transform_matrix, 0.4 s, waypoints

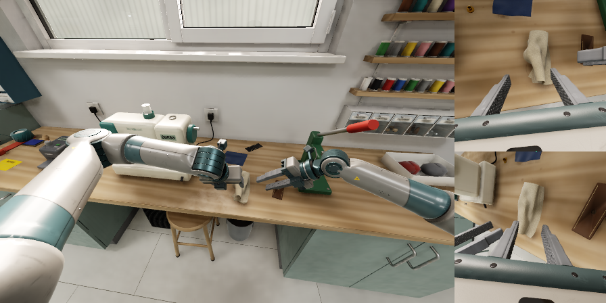R 589 -90 95, 22 69 -69, 0 -70 -71, 48. L 561 47 103, 49 -16 -85, -3 -99 17, 85. Base. Camera 141 9 588, 79 9 -61, 11 -99 0
right matrix: 0.975 0.001 0.221 0.589 -0.156 -0.705 0.692 -0.090 0.156 -0.709 -0.687 0.095; gripper: 0.048
left matrix: 0.868 -0.030 0.495 0.561 0.056 -0.986 -0.159 0.047 0.493 0.165 -0.854 0.103; gripper: 0.085
base: 0.000 0.000 0.000

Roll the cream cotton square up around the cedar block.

right matrix: 0.975 0.001 0.221 0.589 -0.156 -0.704 0.693 -0.090 0.156 -0.710 -0.686 0.094
left matrix: 0.531 0.004 0.847 0.567 0.004 -1.000 0.002 0.008 0.847 0.003 -0.531 0.067; gripper: 0.090
